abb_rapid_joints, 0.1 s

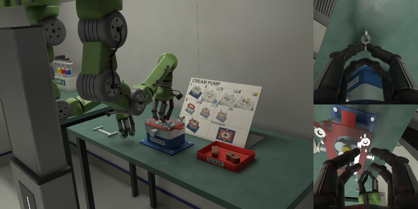R joints -17 -17 63 67 132 145 -51, 446 -40 1012, -4 17 -99, -97 -24 0, 20, tips 18 -18 147, 18 18 147, -18 18 147, -18 -18 146. L joints -2 -23 27 100 147 121 -3, 392 155 900, 10 -14 -98, 82 58 0, 0, tips 19 7 146, 18 -8 147, -18 -6 146, -18 4 146. Torso joints 844. Base. Camera -444 -1004 1465, 64 71 -29, 73 -68 -7
T_ROB_R: MoveAbsJ [-17.1,-17.0,62.7,66.7,132.5,145.4,-51.1], vmax, fine, tool0;
T_ROB_R: g_MoveTo 19.8;
T_ROB_R: Set_thumb [18.4,-17.9,146.9];
T_ROB_R: Set_index [18.4,17.9,146.6];
T_ROB_R: Set_middle [-18.4,17.8,146.7];
T_ROB_R: Set_ring [-18.4,-17.7,146.2];
T_ROB_L: MoveAbsJ [-1.5,-23.5,27.5,99.8,146.7,120.8,-3.0], vmax, fine, tool0;
T_ROB_L: g_MoveTo 0.0;
T_ROB_L: Set_thumb [18.5,6.6,146.5];
T_ROB_L: Set_index [18.4,-7.6,146.6];
T_ROB_L: Set_middle [-18.4,-6.3,145.7];
T_ROB_L: Set_ring [-18.4,4.1,145.8];
Set_torso [843.7];
Set_base [0.0,0.0,0.0];

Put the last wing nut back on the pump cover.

T_ROB_R: MoveAbsJ [-17.1,-17.7,66.1,65.4,130.1,148.4,-53.3], vmax, fine, tool0;
T_ROB_R: g_MoveTo 22.8;
T_ROB_R: Set_thumb [18.4,-20.0,146.9];
T_ROB_R: Set_index [18.4,20.9,146.6];
T_ROB_R: Set_middle [-18.4,20.8,146.7];
T_ROB_R: Set_ring [-18.4,-20.7,146.2];
T_ROB_L: MoveAbsJ [-3.0,-23.3,30.3,100.4,143.4,126.1,-4.2], vmax, fine, tool0;
T_ROB_L: Set_thumb [18.5,-7.7,139.2];
T_ROB_L: Set_index [18.4,15.0,134.9];
T_ROB_L: Set_middle [-18.4,12.2,135.7];
T_ROB_L: Set_ring [-18.4,-16.1,134.5];
Set_base [-0.1,0.1,0.0];
